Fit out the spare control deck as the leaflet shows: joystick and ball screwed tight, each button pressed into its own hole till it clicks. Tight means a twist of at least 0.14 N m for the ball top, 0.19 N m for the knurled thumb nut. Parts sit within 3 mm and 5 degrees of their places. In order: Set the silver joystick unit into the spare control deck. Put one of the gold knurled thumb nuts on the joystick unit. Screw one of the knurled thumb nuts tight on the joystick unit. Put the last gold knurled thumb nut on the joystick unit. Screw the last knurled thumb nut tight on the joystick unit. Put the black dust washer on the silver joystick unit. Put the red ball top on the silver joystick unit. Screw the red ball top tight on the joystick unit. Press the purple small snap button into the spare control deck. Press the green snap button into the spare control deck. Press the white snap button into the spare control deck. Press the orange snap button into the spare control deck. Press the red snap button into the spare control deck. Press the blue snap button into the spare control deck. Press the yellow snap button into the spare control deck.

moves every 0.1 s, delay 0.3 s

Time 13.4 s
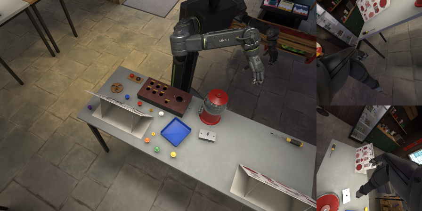C558 R608685409500600500554500416081t513490603i519589604m504589605r489563600l477572591e521658434 L703776527500600500478500598081t513510603i518411604m503410605r489410602l476412586e655739609

hold
Rr500500496
R497507500500498500500l500501498
R494516498500496500500t500502501i500498501m500498500e491502501
R490531495499492500500t500504501i500496501e483502503
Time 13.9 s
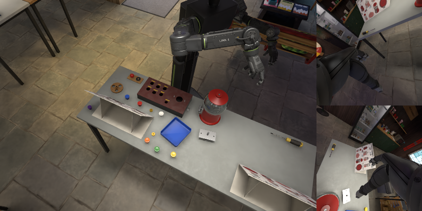C558 R608685409500600500554500416081t513489603i520589604m505589605r492534559l482532552e521658434 L703776527500600500478500598081t513510603i518411604m503410605r489410602l476412586e655739609

R485543493499489499500t500501500i500497501m500499500e476509502
R482556491499486499500t500504501i500495500m500495500e472520500
R479565490500484499500t500506500i500495500m500493500
R479571489499483499500t500507501m500490500
R478575488499482499500t500507500i500495500m500494500
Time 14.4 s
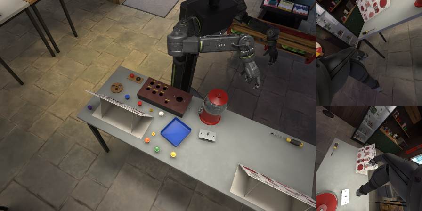C558 R606695407500600499561499420081t513492604i520586605m505588605r492534556l482533550e517659434 L703776527500600500478500598081t513510603i518411604m503410605r489410602l476412586e655738609

R479576488499482498500t500505500i500495500m500495500
R479575488499481498500t500506500i500494500m500494500e480534501
R479574488499482498500t500509500i500491500m500489500
R478572487499482498500t500505500i500498500m500498500
R478572487499482499500t500517499i500492500m500493499r500500498l501500498
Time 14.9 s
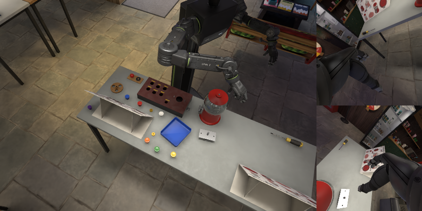C558 R599722402501600498577498437062t513502605i520577605m505577605r492534556l482533550e507672433 L703776527500600500478500598081t513510603i518411604m503410605r489410602l476412586e655739609

R477572487499482499500t500501500i500497500m500497500r500499500l501500500
R478573487499482498500t500504500i500492500m500491500
R477574488499482498500t500503500m500496500r500500501l500500501
R478574489499482498500t500504500i500495500m500495500
R479573489499482498500t500504500i500495500m500496500
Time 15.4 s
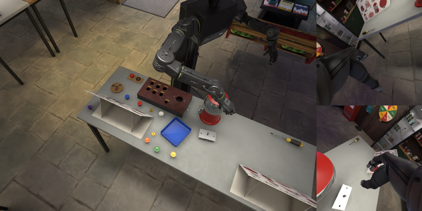C558 R591750397503600498590496457041t513514605i520568605m505567605r492534555l482533549e502684433 L703776527500600500478500598081t513510603i518411604m503410605r489410602l476412586e655738609

R482569490498482498500t500505499m500497499
R484565493498484498500t501514497i500492498m500493498r500500498l500500498
R488556496499486499500t499500500i500499500m500500501r500500499l500499500e516542502
R491548497499488499500t499497501m500501501r500500501e517535502
R494536498499491499500r500500501l500500501
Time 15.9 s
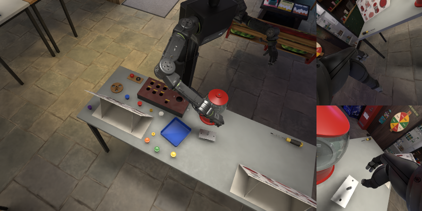C558 R584778392506600500598494480028t513519604i520560605m505560604r492534556l482533550e504699433 L703776527500600500478500598081t513510603i518411604m503410605r489410602l476412586e655738609

R496527499499493499500
R498517500
R498510500
hold
hold
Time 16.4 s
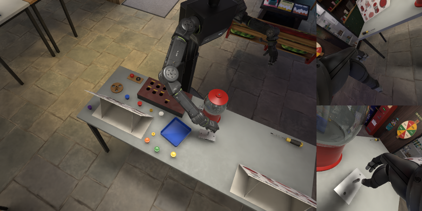C558 R581794391507600500600493494028t512519605i520559605m505560605r492534556l482533550e510712434 L703776527500600500478500598081t513510603i518411604m503410605r489410602l476412586e655739609

R500500501
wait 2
R500499501500499500500
hold
R499505500
R498512500500498500500
R497520499
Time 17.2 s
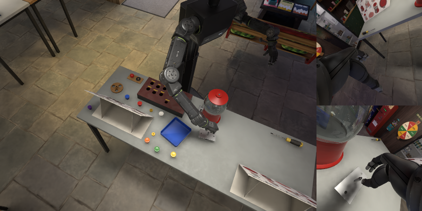C558 R581797391507600500600493495028t512519605i520559605m505560605r492534556l482533550e511715434 L703776527500600500478500598081t513510603i518411604m503410605r489410602l476412586e655739609

R498525499499498500500
R499526499
R499526500499499500500
R498521501
R499516502
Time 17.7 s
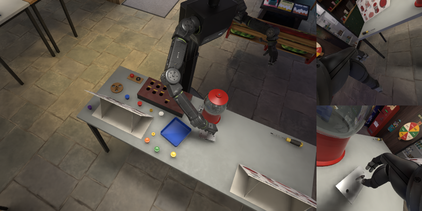C558 R581801390507600500600493498028t512519605i520559605m505560605r492534556l482533550e514718435 L703776527500600500478500598081t513510603i518411604m503410605r489410602l476412586e655739609

R498511502
R500507501
hold
hold
R499500501
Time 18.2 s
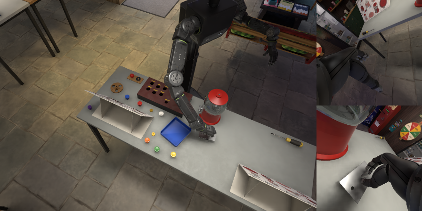C558 R580809390507600500600493499028t512519605i520559605m505560605r492534556l482533550e518724436 L703776527500600500478500598081t513510603i518411604m503410605r489410602l476412586e655739609

R499500501t500503500i500498500m500499500
Rt500507500i500495500m500495500
Ri500494500
Rt500505500i500494500m500495500
Rt500505500i500494500m500495500
Rt500505500i500494500m500495500
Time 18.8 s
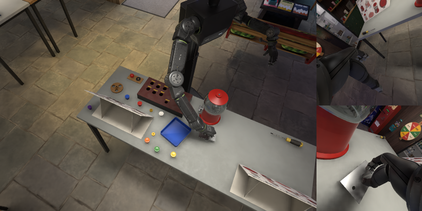C558 R580811390507600499600493499024t512521605i520557606m505558605r492534556l482533550e519725437 L703776527500600500478500598081t513510603i518411604m503410605r489410602l476412586e655739609

Rt500505500i500494500m500495500
Rt500505500i500494500m500495500
Rt500500499i500498499m500495500
Rm500495500
Rm500495500
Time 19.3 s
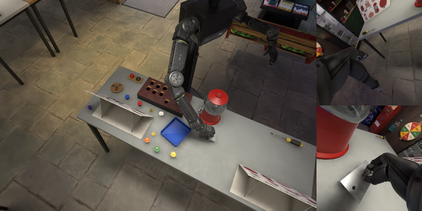C558 R580811390507600499600493499008t512529605i520549606m505550605r492534556l482533550e519725437 L703776527500600500478500598081t513510603i518411604m503410605r489410602l476412586e655739609

Rt501507499i499496499m500500499
Rt501509498i499495499m500500498r500500498l501500498
hold
Rt501507498m500499499r500500497
Rl500500498
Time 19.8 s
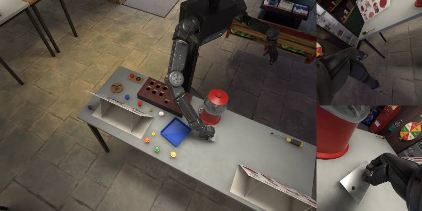C558 R580811390507600499600493499005t512528604i520547605m505545606r492534556l482533550e519725437 L703776527500600500478500598081t513510603i518411604m503410605r489410602l476412586e655739609

Rr500500498
hold
R499498502
Rm500498499r500501498l500501499
Rt501507498
Rl500501499
Ri499495498r500501499
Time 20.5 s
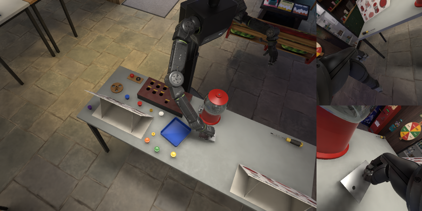C558 R580811390507600499600493499004t512530604i520547606m505546605r492533552l482533547e519725437 L703776527500600500478500598081t513510603i518411604m503410605r489410602l476412586e655739609

hold
hold
R500494501
R500489501l500500499
R500481501t501508498
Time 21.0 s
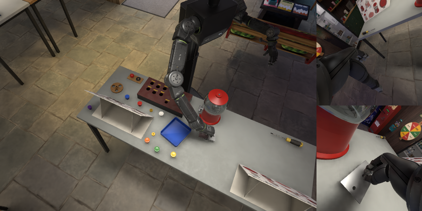C558 R580810391507600499600493499004t512530604i520547606m505546605r492535550l482534546e518725437 L703776527500600500478500598081t513510603i518411604m503410605r489410602l476412586e655739609

R500475501e489481494
R500468501500499500500t502508498i499494498m500497499r500500499
R500463501
R499457501501498500500
R500450502501498500500l500501499
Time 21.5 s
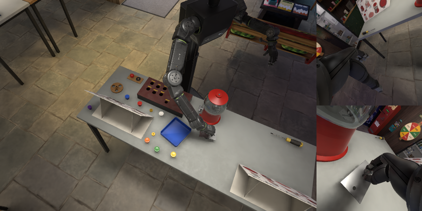C558 R580806391507600499600493499004t512530605i520547606m505546605r492535549l482534545e516722436 L703776527500600500478500598081t513510603i518411604m503410605r489410602l476412586e655739609

R499443502500497500500
R498439502500497500500e480465498
R498443501e484468498
R499451500501498500500
R500464500501498500500
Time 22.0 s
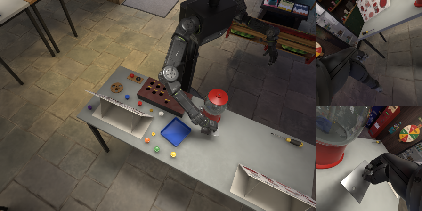C558 R580790391507600499600493501003t512530605i521546606m505546605r492535549l481535544e509711434 L703776527500600500478500598081t513510603i518411604m503410605r489410602l476412586e655738609

R500475500
R500485501
hold
hold
hold
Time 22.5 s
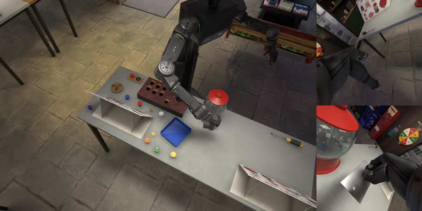C558 R580773391507600500600493504003t512530605i521546606m505546605r492535549l481535544e504702434 L702776527500600500478500598081t513510603i518411604m503410605r489410602l476412586e655739609

hold
B499500499
B495498491
B486495476
B475492458
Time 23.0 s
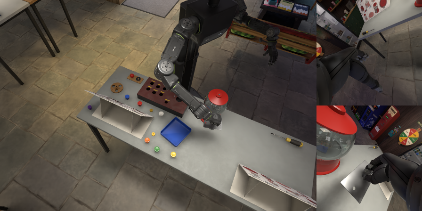C558 R580771391507600500600493504003t512530605i521546606m505546605r492535549l481535544e503701434 L702776527500600500478500598081t513510603i518411604m503410605r489410602l476412586e655739609

L495497503500500500500 B466490444
B460489435
B458489432
B459489434
B464490441
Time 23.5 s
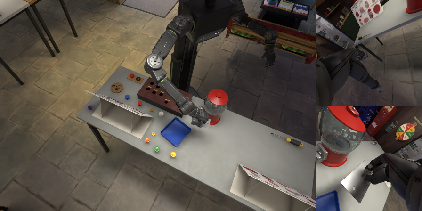C558 R557771396507600499600493493003t512530605i521546606m505546605r492535549l481535544e484701448 L693777519500600500489500599081t513510603i518411604m503410605r489410602l476412586e654739607

B472491452
B482494468
B492497486
R502500498
R503500498
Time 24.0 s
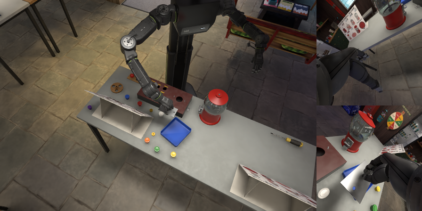C558 R509771418507600498596493471003t512530605i521546606m505546605r492535549l481535544e451701483 L669776508500600500511500599081t513510603i518411604m503410605r489410602l476412586e652739600

hold
hold
Rt502509497i498494498m500498499
hold
hold
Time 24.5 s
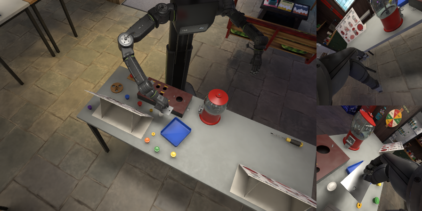C558 R505771420506600498595493469003t512530605i521546606m505546605r492535549l481535544e448701487 L667777506500600501513499599081t513510603i518411604m503410605r489410602l476412586e651739599

hold
hold
Re499510504
Re499517506
Re499524508
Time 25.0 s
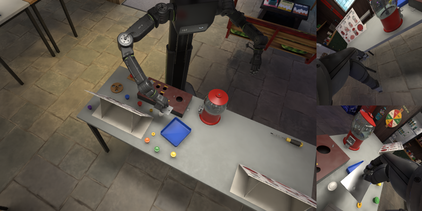C558 R505771420507600498595493469003t513531604i521547606m506546605r492535549l481535544e448701487 L667776506500600500513500599081t513510603i518411604m503410605r489410602l476412586e651739599

Re500527509
Re502530509
Re504532510
Re506533510
Re508534510
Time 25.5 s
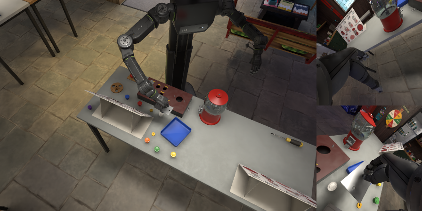C558 R505771421507600498595493469003t513531604i521547606m506546605r492535549l481535544e447707489 L667776506500600500513500599081t513510603i518411604m503410605r489410602l476412586e651739600

Re511536510
R499499501e515537509
Re519539509
Re524540508
R499499501e528540507
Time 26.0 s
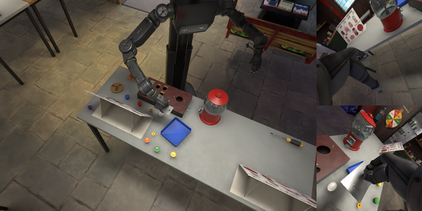C558 R505771420507600498595493469003t513531604i521547606m506546605r492535549l481535544e449720493 L667776506500600500513500599081t513510603i518411604m503410605r489410602l476412586e651739599

Re526532506
hold
hold
hold
hold
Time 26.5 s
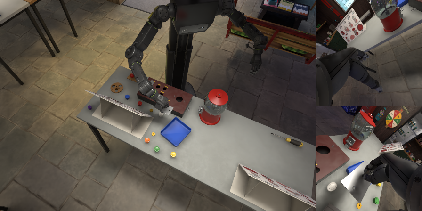C558 R505771420507600498595493469003t513531604i521547606m506546605r492535549l481535544e458734496 L667776506500600500513500599081t513510603i518411604m503410605r489410602l476412586e651739599

hold
hold
R505502508e495500504
R511505516500499500500e489498508
R520511528500498500500e483496514
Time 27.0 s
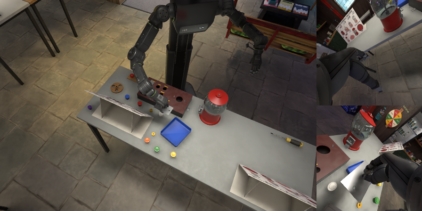C558 R505771420507600498595493469003t513531604i521547606m506546605r492535549l481535544e460737497 L667776506500600500513500599081t513510603i518411604m503410605r489410602l476412586e651738599

R529515538500497500500e483499518
R536520547500497500500
R542522553500497499500
R545524555500496499500
R547525555501496499500
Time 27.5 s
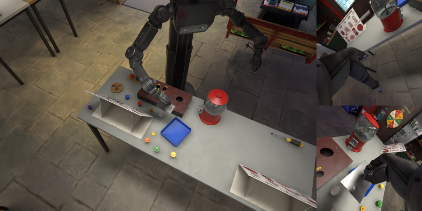C558 R509774427506600497595494470003t513531604i521547606m506546605r492535549l481535544e456736500 L667776506500600500513500599081t513510603i518411604m503410605r489410602l476412586e651738599

R544526554501496499500
R539526550501496499500
R532525543
R525523534500498499500
R517520523500498499500
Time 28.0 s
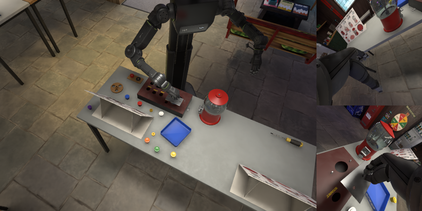C558 R526783447506600498597494475003t513531604i521547606m506546605r492535549l481535544e454741509 L667776506500600500513500599081t513510603i518411604m503410605r489410602l476412586e651739599

R510516514t501508498i498492498m500499500
R505511507
R502506503
hold
hold
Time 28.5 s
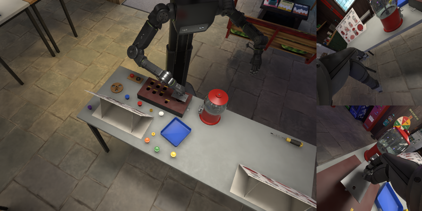C558 R535792459507600499597493478003t513531604i521547606m506546605r492535549l481535544e457746515 L667776506500600500513500599081t513510603i518411604m503410605r489410602l476412586e651739599

hold
hold
hold
R499500501500504500500
R499501501500509500500
R499501501500513500500
